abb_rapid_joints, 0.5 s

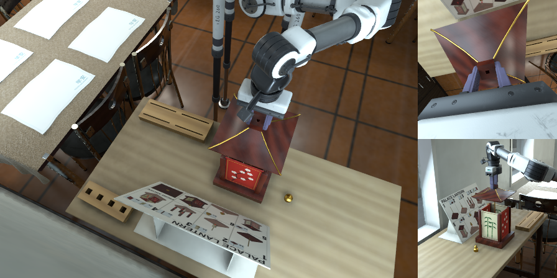R joints -64 108 76 106 69 97 -34, 695 60 357, 0 0 -100, -19 -98 0, 34. Torso joints 682. Base. Camera 1076 29 929, -47 -13 -88, -21 98 -3
MoveAbsJ [-63.7,107.8,76.5,105.5,69.1,97.4,-34.3], vmax, fine, tool0;
g_MoveTo 33.6;
Set_torso [681.8];
Set_base [0.0,0.0,0.0];

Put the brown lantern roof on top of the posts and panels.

MoveAbsJ [-64.1,107.3,77.0,106.4,69.7,96.8,-34.5], vmax, fine, tool0;
g_MoveTo 0.0;
Set_base [0.1,-0.1,0.0];
